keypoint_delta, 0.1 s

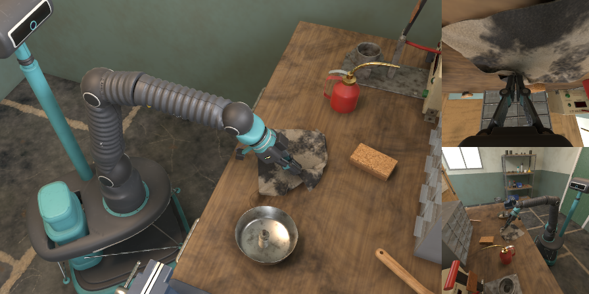R 148 947 667, 64 76 -11, 17 0 99, 2. Camera 1804, -4 78 62, 100 5 0

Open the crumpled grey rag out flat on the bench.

R500501504489508497490508505
